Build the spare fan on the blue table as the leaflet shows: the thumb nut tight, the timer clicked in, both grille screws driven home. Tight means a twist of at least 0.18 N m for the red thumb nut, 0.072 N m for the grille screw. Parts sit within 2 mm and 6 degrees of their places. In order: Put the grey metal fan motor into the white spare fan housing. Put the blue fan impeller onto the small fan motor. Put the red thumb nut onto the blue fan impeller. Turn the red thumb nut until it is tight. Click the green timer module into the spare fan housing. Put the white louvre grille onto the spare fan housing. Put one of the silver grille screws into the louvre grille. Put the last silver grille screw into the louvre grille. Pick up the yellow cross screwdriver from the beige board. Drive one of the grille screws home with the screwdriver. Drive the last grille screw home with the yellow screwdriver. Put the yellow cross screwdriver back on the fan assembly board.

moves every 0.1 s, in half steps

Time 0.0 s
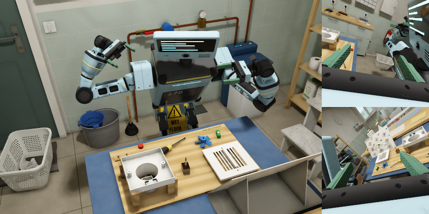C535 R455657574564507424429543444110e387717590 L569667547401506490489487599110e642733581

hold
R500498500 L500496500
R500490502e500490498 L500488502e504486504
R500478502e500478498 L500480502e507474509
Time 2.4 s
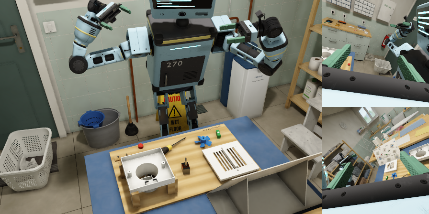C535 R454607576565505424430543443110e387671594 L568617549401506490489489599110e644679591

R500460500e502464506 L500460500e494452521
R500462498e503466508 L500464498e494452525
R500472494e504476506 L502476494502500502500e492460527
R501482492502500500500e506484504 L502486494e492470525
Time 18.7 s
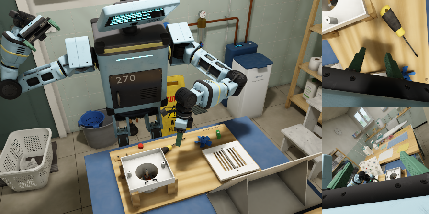C535 R393600506565506425430543443110e326663526 L518715483485598484515518597046e584674537

L575516575504436520500
L575514575503438521500
L575514575503440521500
L576514573505440522500
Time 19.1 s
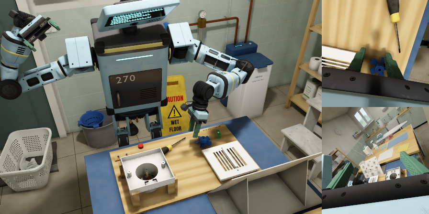C535 R393600505565506425430543443110e326663526 L535718500478595477466514593046e599674563

L575514572507440523500
L571512570507442523500
L559508558506452520500
L541506539504468515500
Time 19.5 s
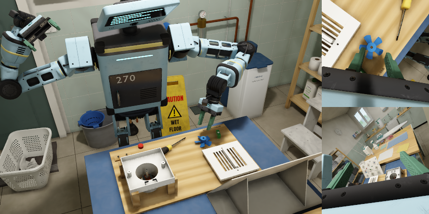C535 R393600506565506425430543443110e326663526 L548720512474592472434504575046e606662590

L522504519503484508500
L508502506503494504500
hold
hold
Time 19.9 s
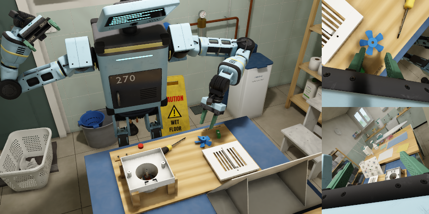C535 R393600505565506425430543443110e326663526 L551721515472592472428499570046e607658595

L496522489
L493548477498500499500
L488564470
L485566471
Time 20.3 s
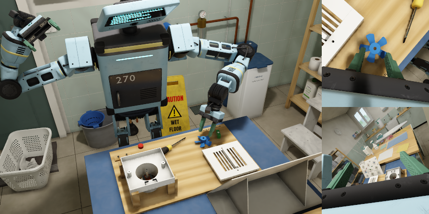C535 R393600505565506424430543443110e326663526 L549731510472592471428500570046e606665590

L488550479
L493530490
L497512496
hold
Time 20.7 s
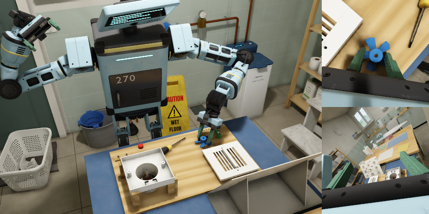C535 R393600506565506424430543443110e326663526 L547737508472592471428500570046e605670587

hold
L500500500500500500460
L500500500500500500460
L500500500500500500463
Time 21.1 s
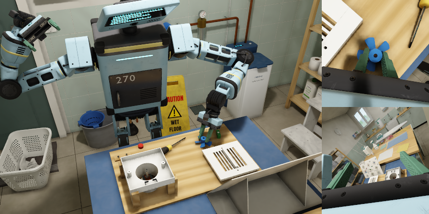C535 R393600505565506424430543443110e326663526 L547737508472592471428500570029e605671586

hold
L500498500
L500488500
L500474500
L495454496500496500500
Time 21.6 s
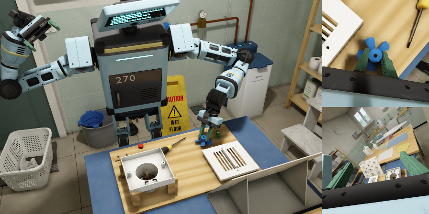C535 R393600505565506425430543443110e326663526 L547735508472592471428500570029e605669587

L486440487500494500500
L461444464500490500500
L432456442500486500500
L421462428501484498500e466548389
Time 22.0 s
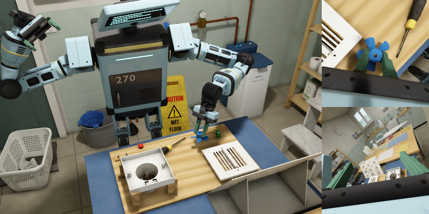C535 R393600506565506424430543443110e326663526 L539723500474591469423500564029e603673577

L422462426501484498500
L421460428498484499500
L421464432498484499500
L422466431498484499500
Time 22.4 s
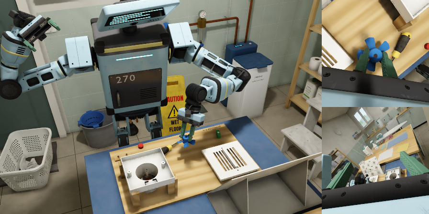C535 R393600505565506424430543443110e326663526 L522714485479592466416500554029e591680552

L421468428500486500500
L419476427500486500500
L417484426497484501500
L419492427497484501500
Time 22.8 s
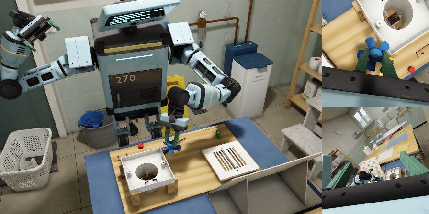C535 R393600505565506424430543443110e326663526 L504709469483592464410500544029e574681531

L417496426498484499500
L416500425498484499500
L421500428497486501500
L438500443497488501500
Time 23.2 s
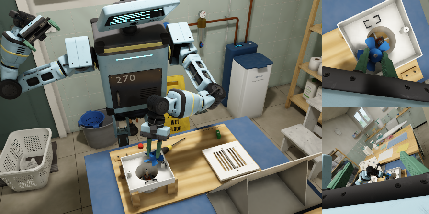C535 R393600505565506424430543443110e326663526 L486709453487592462406500533029e553679518

L460500464500492500500
L482500481
L496500494
hold
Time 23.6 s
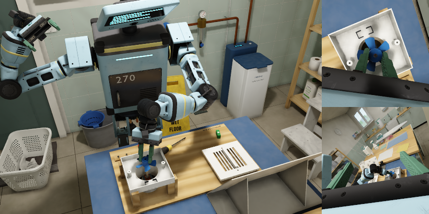C535 R393600505565506424430543443110e326663526 L480709448489592462405500530029e546677514

L500500500
L500504500
L501518498
L502532496
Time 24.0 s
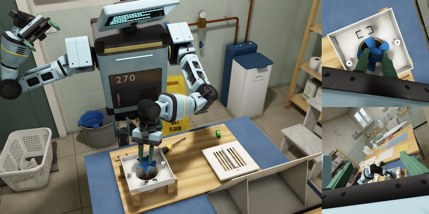C535 R393600506565506425430543443110e326663526 L480710448488592462405500530029e546678515

L502530496
L501524498
L502524501
L502528501
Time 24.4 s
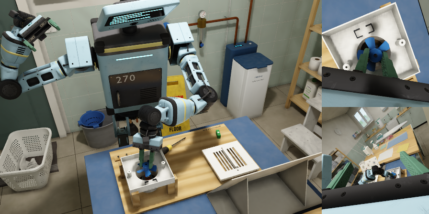C535 R393600505565506425430543443110e326663526 L480716448488592462405500530029e546681516

L500532500
L500538500
L500536500
L500526500
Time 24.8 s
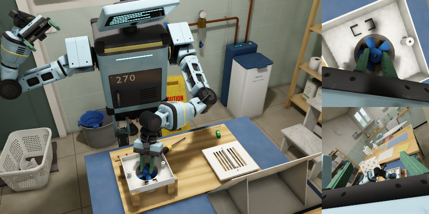C535 R393600505565506425430543443110e326663526 L480724447488592462405500530029e546684517

L500514500
hold
hold
hold
